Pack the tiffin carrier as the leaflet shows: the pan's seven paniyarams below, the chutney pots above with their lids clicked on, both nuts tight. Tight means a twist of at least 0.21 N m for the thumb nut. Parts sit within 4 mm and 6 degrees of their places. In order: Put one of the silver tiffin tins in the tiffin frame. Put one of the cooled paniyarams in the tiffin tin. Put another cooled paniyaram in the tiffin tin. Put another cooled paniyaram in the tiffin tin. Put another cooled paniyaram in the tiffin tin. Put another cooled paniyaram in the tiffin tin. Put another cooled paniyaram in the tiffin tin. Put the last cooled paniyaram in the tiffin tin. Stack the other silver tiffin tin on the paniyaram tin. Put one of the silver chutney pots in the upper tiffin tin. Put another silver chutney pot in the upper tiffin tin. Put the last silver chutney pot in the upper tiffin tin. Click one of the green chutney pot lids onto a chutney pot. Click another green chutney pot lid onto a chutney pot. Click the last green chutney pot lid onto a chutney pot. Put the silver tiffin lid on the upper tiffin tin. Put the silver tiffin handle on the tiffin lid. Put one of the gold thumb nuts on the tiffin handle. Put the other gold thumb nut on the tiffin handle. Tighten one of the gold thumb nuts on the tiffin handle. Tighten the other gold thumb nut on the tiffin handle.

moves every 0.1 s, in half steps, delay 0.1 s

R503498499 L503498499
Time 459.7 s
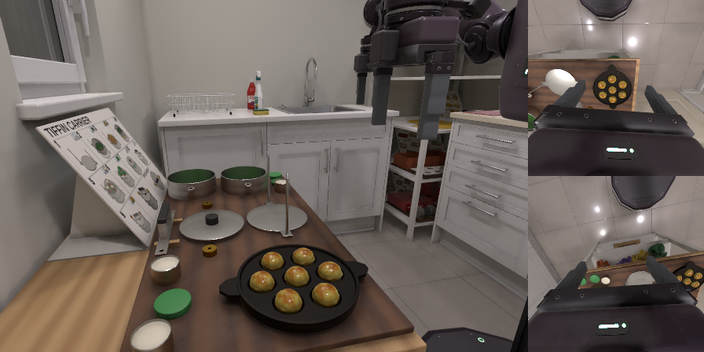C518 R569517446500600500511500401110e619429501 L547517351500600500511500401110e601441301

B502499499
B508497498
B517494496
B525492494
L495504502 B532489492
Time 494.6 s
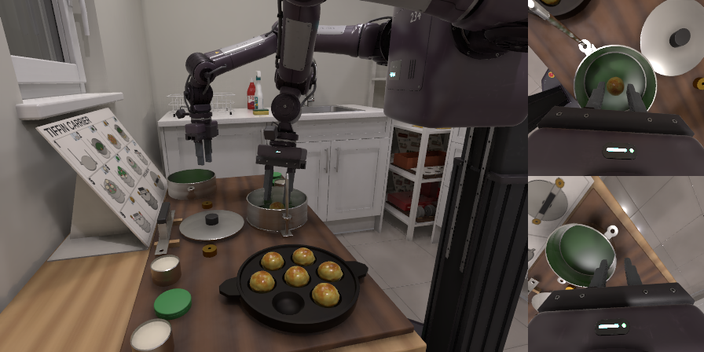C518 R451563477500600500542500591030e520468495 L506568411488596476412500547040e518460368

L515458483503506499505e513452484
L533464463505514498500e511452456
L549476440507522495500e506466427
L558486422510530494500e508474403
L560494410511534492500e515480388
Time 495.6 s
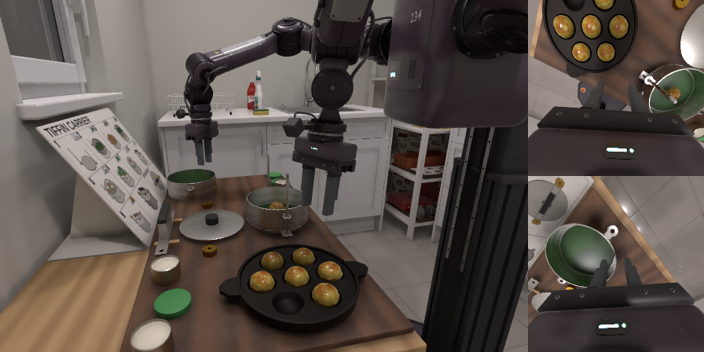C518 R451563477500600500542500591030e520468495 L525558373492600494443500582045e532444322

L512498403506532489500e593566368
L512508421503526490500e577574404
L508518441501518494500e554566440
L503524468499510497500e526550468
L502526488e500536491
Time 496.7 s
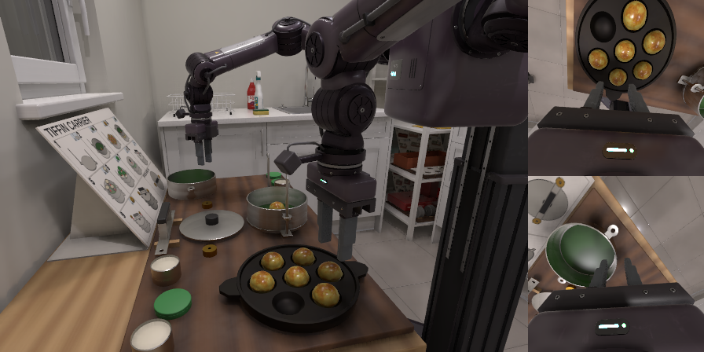C518 R451563477500600500542500591030e520468494 L527564351500600500464500593045e556464290

L501498503
L500498504
L501498503
hold
hold
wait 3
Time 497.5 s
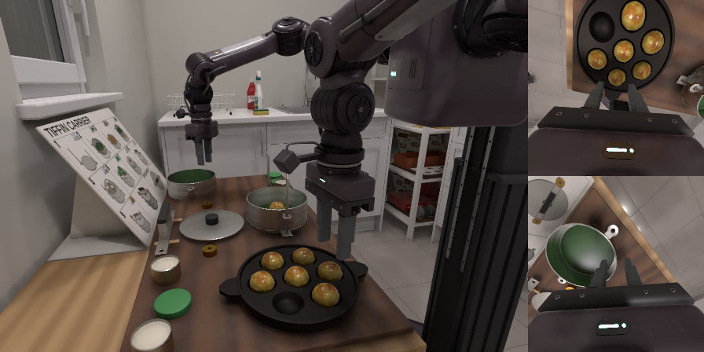C518 R451563477500600500542500591030e520468494 L527564351500600500464500593045e555464290

L500514500e491514504
L499528502e487528504
L501540503e484532505
L502544501e487534504
L502536501e488530505
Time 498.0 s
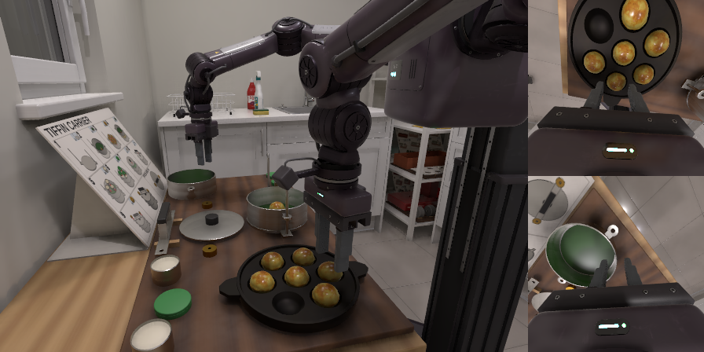C518 R451563477500600500542500591030e520468494 L527571351500600500464500593045e553469290

L502524501e491514504
hold
L502502501
hold
L502498501500500500497
L502498501500500500496
L502498501500500500508
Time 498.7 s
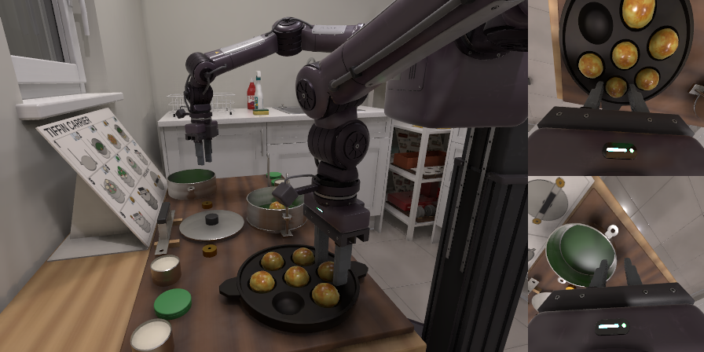C518 R451563477500600500542500591030e520468494 L527575351500600500464500593045e552472291

hold
L503498499500500500497
hold
hold
L502500501499500502508
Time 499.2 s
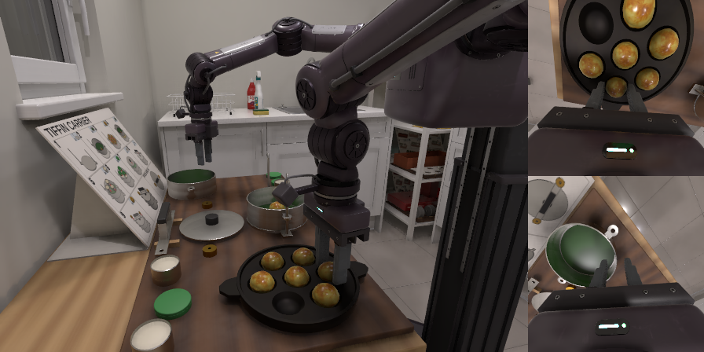C518 R451563477500600500542500591030e520468494 L527575351500600500464500593041e552472291

hold
L502500501500500500497
L502492501
L502480501
L502470501500500500496
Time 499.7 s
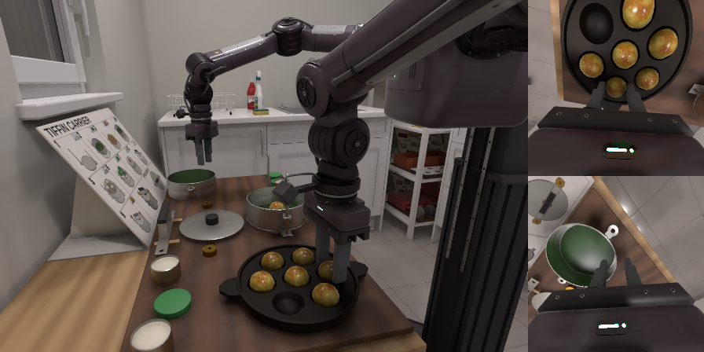C518 R451563477500600500542500591030e520468494 L527574351500600500464500593038e552472291

L502470501500500500508
L502478501500500500508
hold
L502498501500500500508
hold
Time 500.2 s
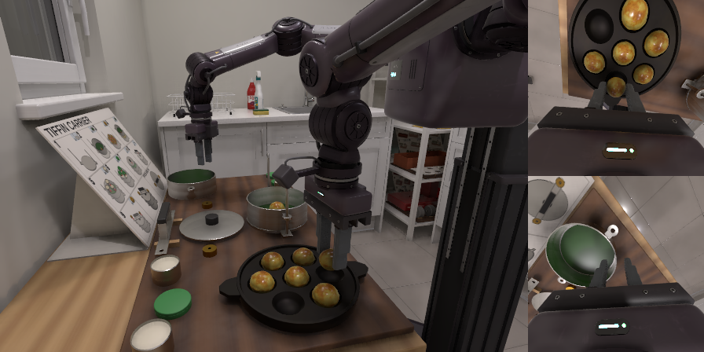C518 R451563477500600500542500591030e520468494 L527569351500600500464500593036e554470290

hold
hold
L502500501500500500508
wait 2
L503498499500500500508
L502488501
L501468503
L501450512500508500500
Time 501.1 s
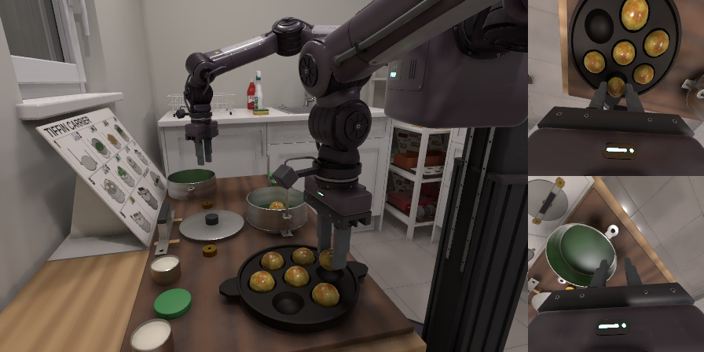C518 R451563477500600500542500591030e520468494 L527569351500600500464500593033e554470290

L500436530500518500500
L499440554498532499508
L497462580498548499500e423460562
L494484603500560500500e407464585
L494496616502568501500e405474604
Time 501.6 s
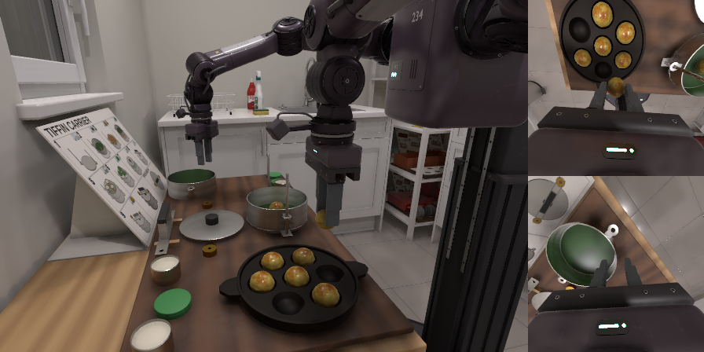C518 R451563477500600500542500591030e520468494 L526555362500600499488501599033e546462297

L493500622502572501500
L488500622500574500500
L475500618500576500500
L456500610503574499500
L444500604503572499500e473490605
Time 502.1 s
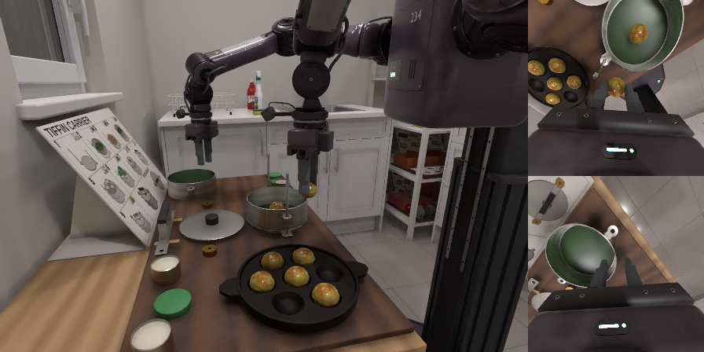C518 R451563477500600500542500591030e520468495 L521555395500600499554501584032e523457328

L440500598502570501500e482486604
L448506583501560503500
L461516563502546501500
L474526536502530501500
L489530512
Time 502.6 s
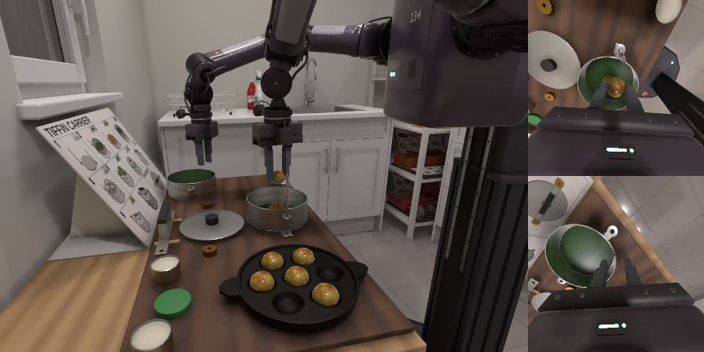C518 R451563478500600500542500591030e520468495 L507557420501600499592500539032e518456354

L498538499502502501500
L502550496
L502552496
L503544499
L503528499
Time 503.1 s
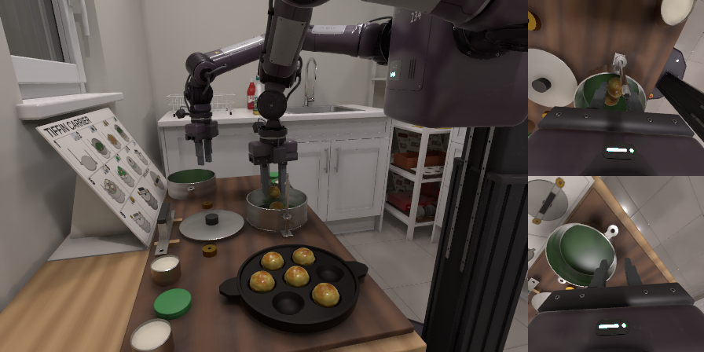C518 R451563477500600500542500591030e520468495 L505569422501600500594499534032e517463358

hold
hold
hold
hold
hold
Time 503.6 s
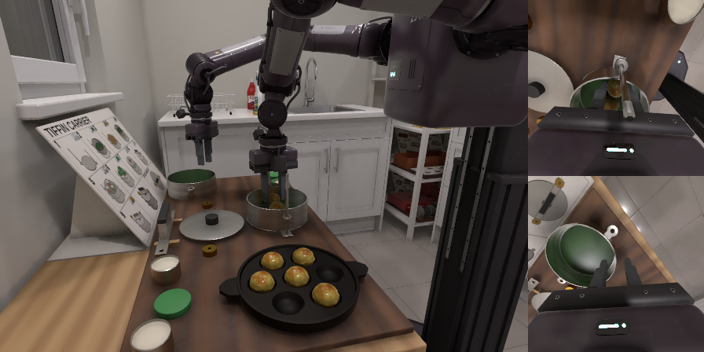C518 R451563477500600500542500591030e520468495 L505573422500600500594500534032e516465359

hold
L503498495
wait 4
L503500499
hold
hold
hold
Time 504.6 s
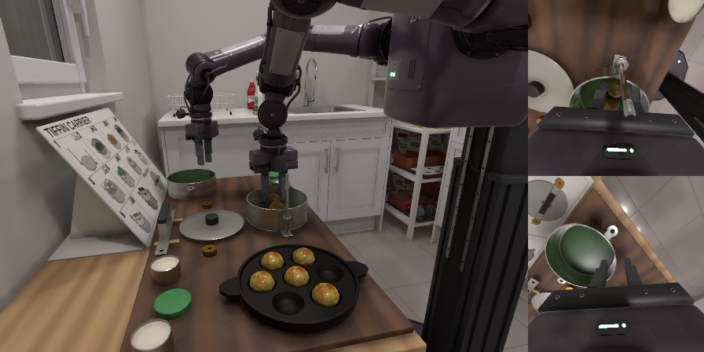C518 R451563477500600500542500591030e520468495 L505573422500600500594500534032e516465358

L499500502
L496504503
L499504502
L500502500500500500514
L501500498499500502508
hold
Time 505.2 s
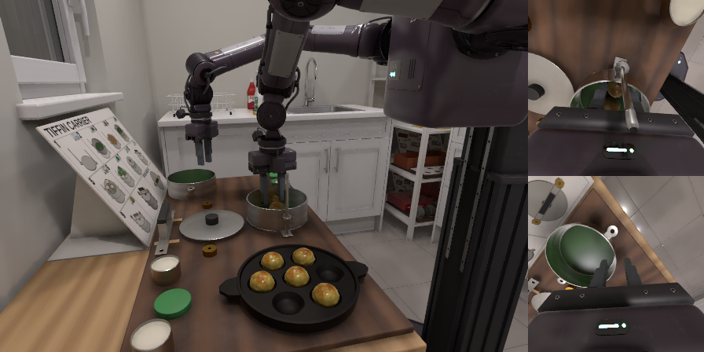C518 R451563477500600500542500591030e520468495 L504574423501600500594499534032e516466360

hold
L504496500501500498497
L503482499
L501466498
L501454498
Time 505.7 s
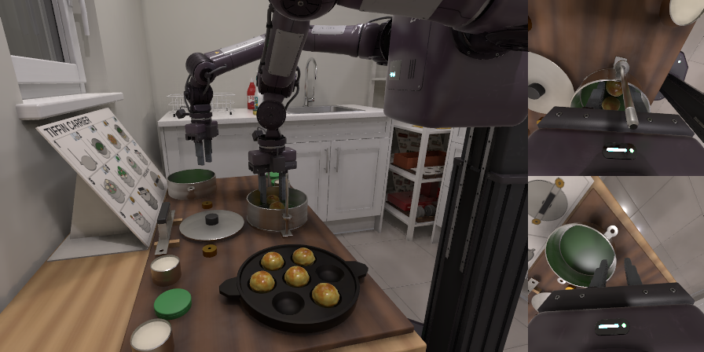C518 R451563477500600500542500591030e520468495 L505572423501600500594500534040e516465359

L502450496
L504456497500500500497
L501464494500498500500
L499466479500488500500
L497466462500476500505
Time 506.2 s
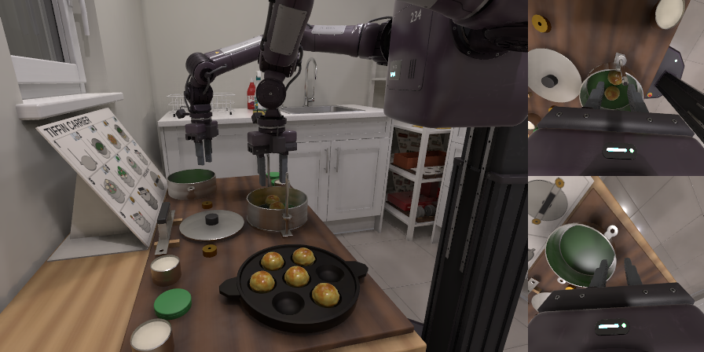C518 R451563477500600500542500591030e520468495 L505562422500600500594500534043e518459357

L493480435500458500500
L489498413500444500500e507502425
L488508397500434500500
L489510391500428500500
L496512385500426500500
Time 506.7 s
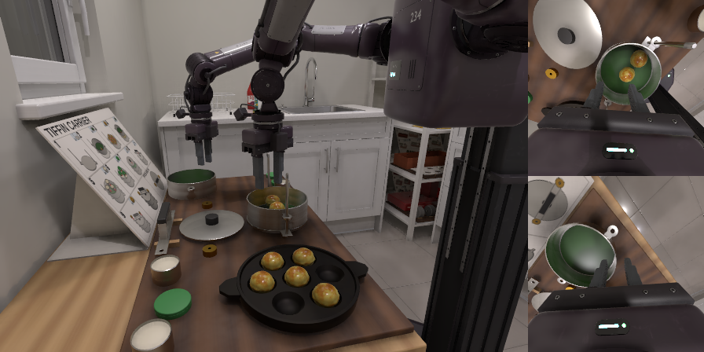C518 R451563477500600500542500591030e520468495 L502557403500600500571500571045e520458338

L507512386499426502500
L521512389497424501500
L531512392498424499500e553516410
L535512394500426500500e564514411
L535510397500428500500e570520417
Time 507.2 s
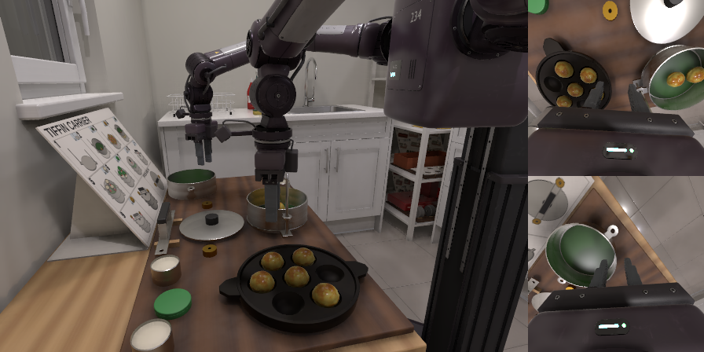C518 R451563477500600500542500591030e520468495 L505561373500600500506500600045e532463310

L534510407500436500500e570520430
L529510423498446499500e557516451
L520506445498462499500
L513502466500476500500
L507500486500488500500
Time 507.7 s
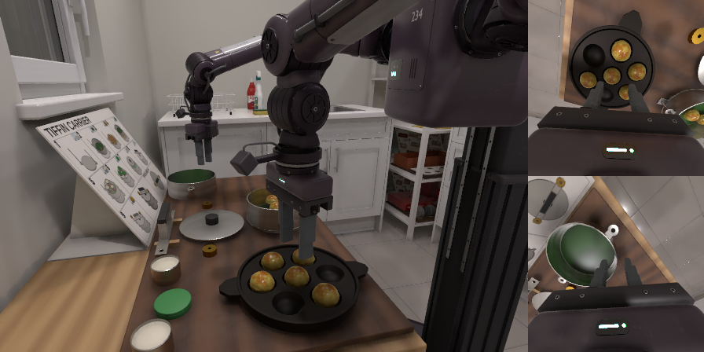C518 R451562477500600500542500591030e520468494 L512563350500600500452500588045e550467292

L504500497
hold
hold
hold
hold
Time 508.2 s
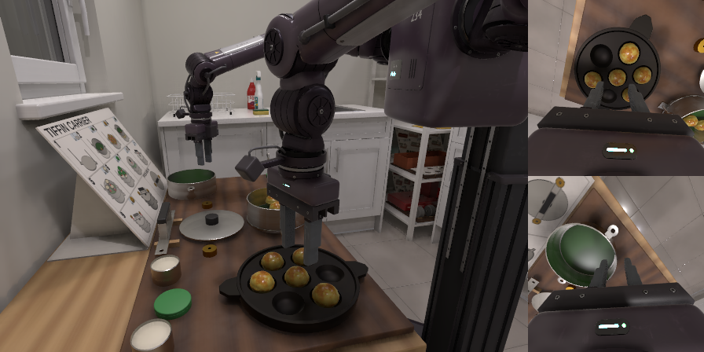C518 R451563477500600500542500591030e520468494 L513564348500600500448500585045e552468291

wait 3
L501512503
L500528504
L498540504
L499542502
L501534503
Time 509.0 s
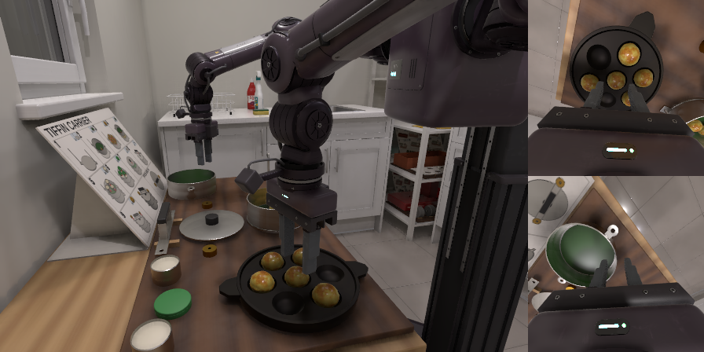C518 R451563477500600500542500591030e520468494 L513570348500600500448500585045e550470292

L502524501
hold
L502502501
hold
L502498501500500500497
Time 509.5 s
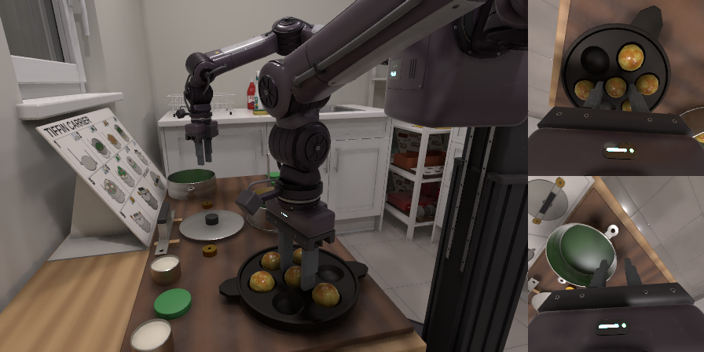C518 R451563477500600500542500591030e520468495 L513575348500600500448500585045e548472293

L502498501500500500496
L502498501500500500508
hold
hold
L503498499500500500497
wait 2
L502500501499500502496
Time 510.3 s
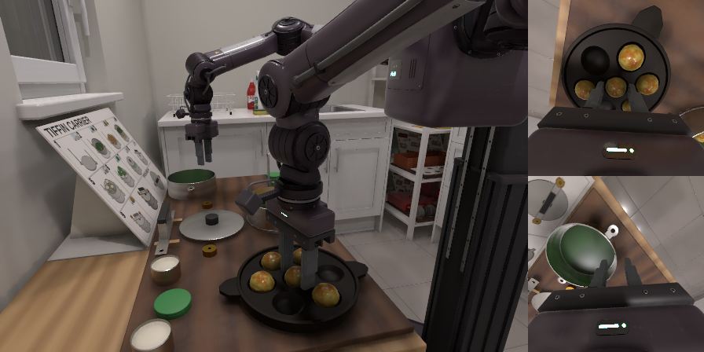C518 R451563477500600500542500591030e520468495 L513575348500600500448500585043e548472293

L502500501499500502497
hold
L502498501500500500497
hold
hold
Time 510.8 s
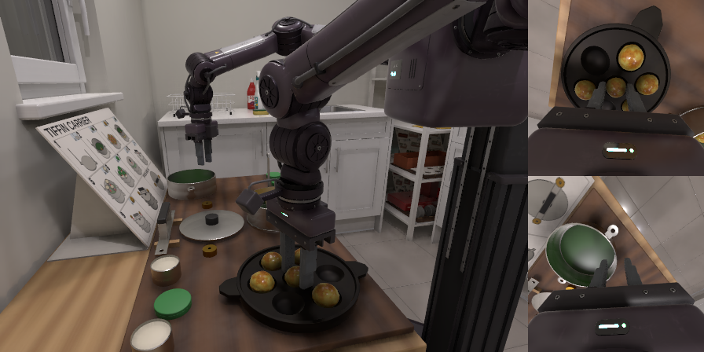C518 R451563477500600500542500591030e520468494 L513575348500600500448500585037e548472293

L502492501500500500497
L502478501
L502470501
L502470501500500500497
L502480501
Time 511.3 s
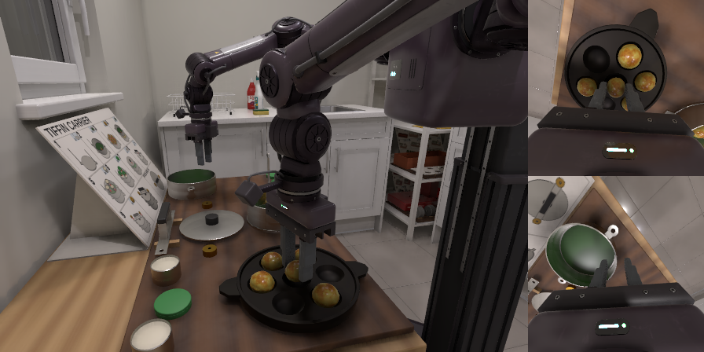C518 R451563477500600500542500591030e520468495 L513572348500600500448500585034e549471292

L503490499
hold
L502498501500500500497
L502498501500500500496
L503490504500500500508e495490504
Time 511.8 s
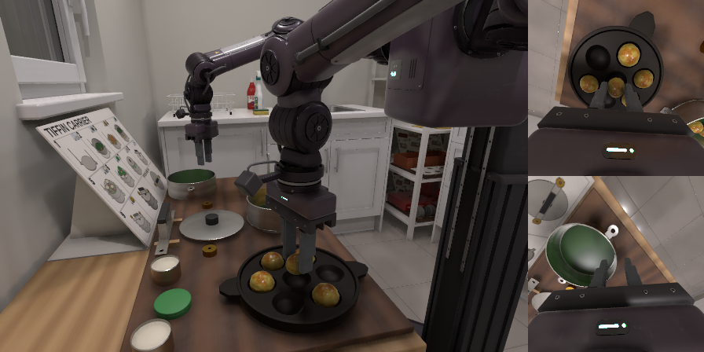C518 R451563477500600500542500591030e520468494 L513569348500600500448500585031e550470292

L503474506500500500508
L508462520
L513460540
L521470565
L528480589
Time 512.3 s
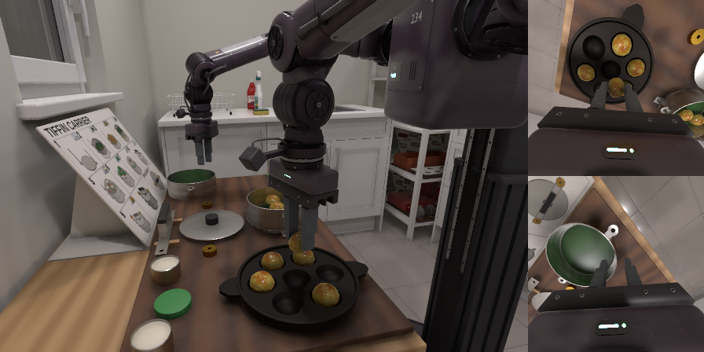C518 R451563477500600500542500591030e520468495 L514561355500600500448500585030e549467293

L534486603500502500500e427486568
L533488610e424472587
L529488610500502500500e428464600
L520486609e437476605
L506486611e446490605
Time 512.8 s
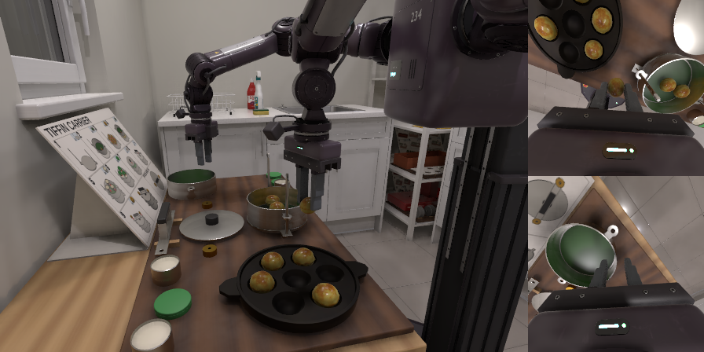C518 R451563477500600500542500591030e520468495 L522558383500600499449501586030e530460314

L492488611501502498500e456498608
L481488605e466500600
L478490599502502501500e480488595
L480500582e491480583
L485514555e495496563
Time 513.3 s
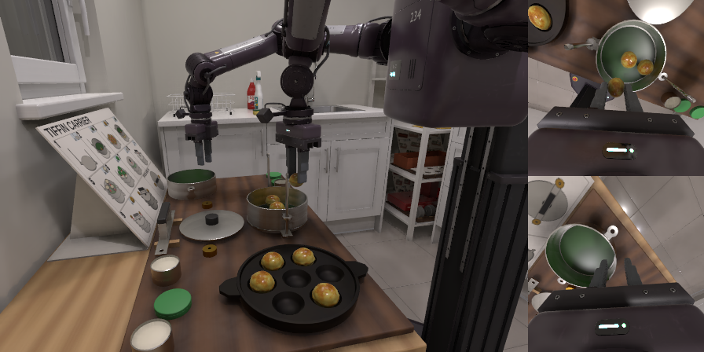C518 R451563477500600500542500591030e520468495 L518555413501600499450501587030e519458343

L492524529
L497528510
L500536500
L501548498
L504550497
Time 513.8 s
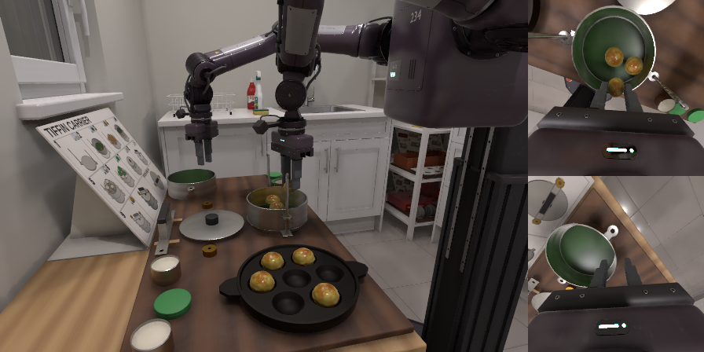C518 R451563477500600500542500591030e520468495 L516564419500600500450500587030e517460353

L503540499
L503526499
hold
hold
hold
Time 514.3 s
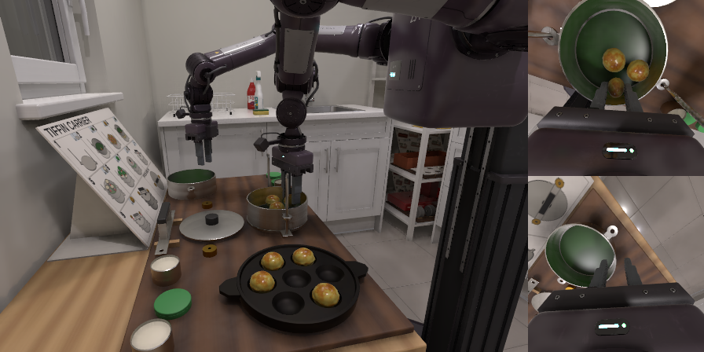C518 R451563477500600500542500591030e520468495 L516572419500600500450500587030e516466354

L501498498
hold
L500498496
hold
hold
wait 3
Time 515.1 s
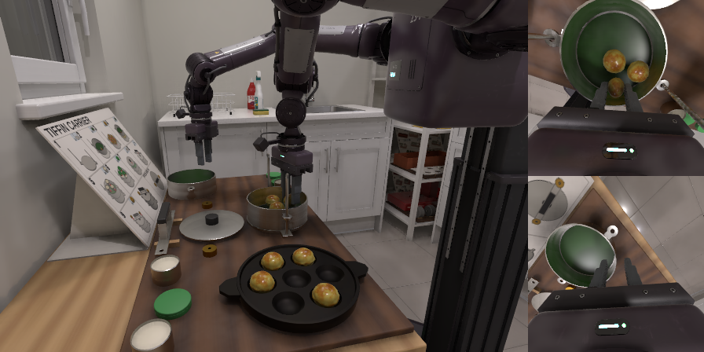C518 R451563477500600500542500591030e520468495 L516572418500600500450500587030e516466354

hold
L500502500
L499506502
L499506502
L502504501500500500515
L503500499500500500510
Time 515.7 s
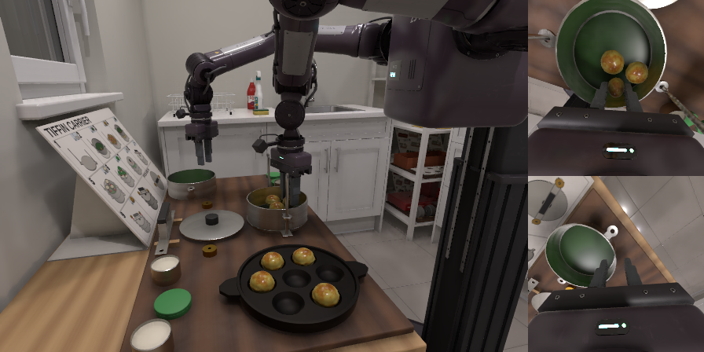C518 R451563477500600500542500591030e520468495 L515573419500600500450500587030e516467355

hold
hold
hold
hold
hold
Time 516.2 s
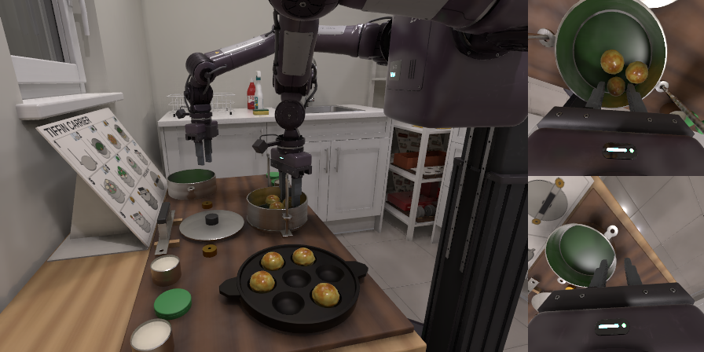C518 R451563477500600500542500591030e520468495 L515573419500600500450500587040e516467355

hold
L504496497
L504480497
L501462498
L501454498
L502456496
L496460491e506472488
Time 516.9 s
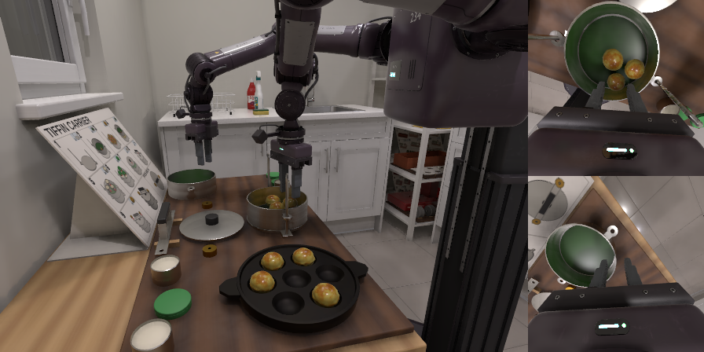C518 R451563477500600500542500591030e520468495 L515566419500600500450500587040e517463353

L488466480500500500505
L470478458500502500500
L453490435
L439500417
L435506403500502500500
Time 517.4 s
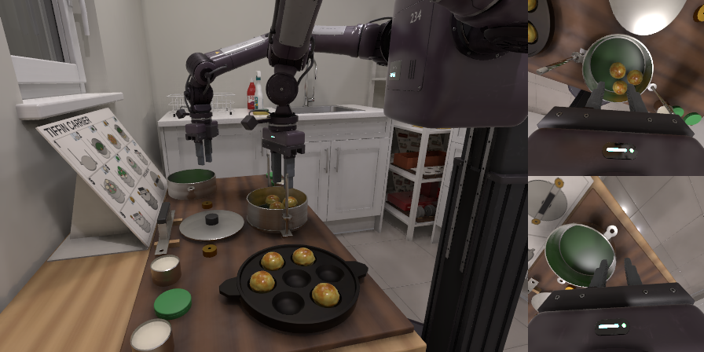C518 R451563477500600500542500591030e520468495 L509559411500600500451500587045e519457344

L447508394e521492430
R504498500 L464508387500502500500
L485506382
L502506379499502502500
L511508379
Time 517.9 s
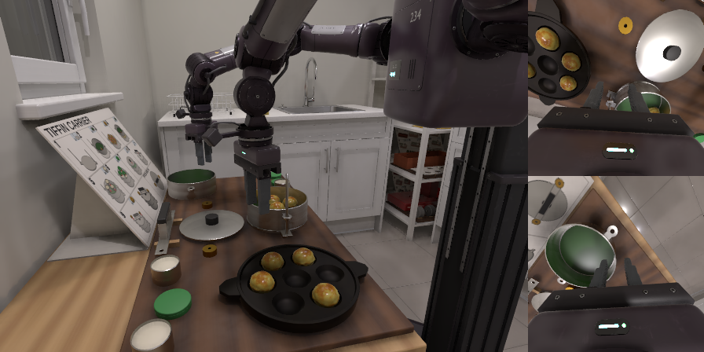C518 R451563477500600500542500591030e520468495 L496561381501600500452500588045e526456322

L512508380500502500500e556524414
L511508391500502500500e554530427
L511506409e552528439
L507504434e535524462
L506502458
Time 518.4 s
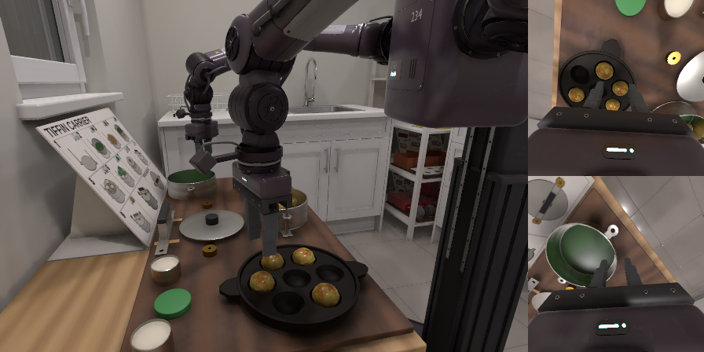C518 R451563477500600500542500591030e520468495 L499563351500600500454500589045e542461300

L503500481
L503498495
hold
L502498501500502500500
hold
